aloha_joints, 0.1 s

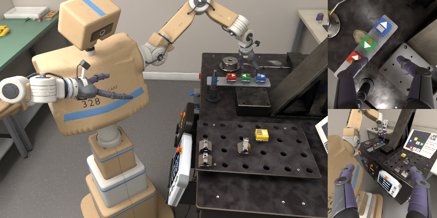R joints 107 42 -65 116 -37 33 -158, 289 -5 1324, -13 92 -37, 99 12 -6, 126, tips 0 -74 146, 0 74 147. L joints 2 133 -49 91 -45 21 -86, 161 759 1064, -4 35 -94, 100 10 -1, 67, tips 0 42 146, 0 -41 147. Torso joints 535. Base. Camera 1044 -246 1827, -69 38 -62, 51 86 -5
[0.039, 2.313, -0.852, 1.594, -0.779, 0.364, -1.494, 0.53, 0.000, 0.042, 0.146, 0.000, -0.041, 0.147, 1.873, 0.738, -1.143, 2.030, -0.648, 0.584, -2.763, 1.00, 0.000, -0.074, 0.146, 0.000, 0.074, 0.147, 0.535, 0.000, 0.000, 0.000]

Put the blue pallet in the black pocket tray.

[0.057, 2.278, -0.933, 1.506, -0.679, 0.396, -1.693, 0.53, 0.000, 0.042, 0.146, 0.000, -0.042, 0.147, 1.873, 0.738, -1.144, 2.030, -0.649, 0.584, -2.763, 1.00, 0.000, -0.074, 0.146, 0.000, 0.074, 0.147, 0.535, 0.000, 0.000, 0.000]
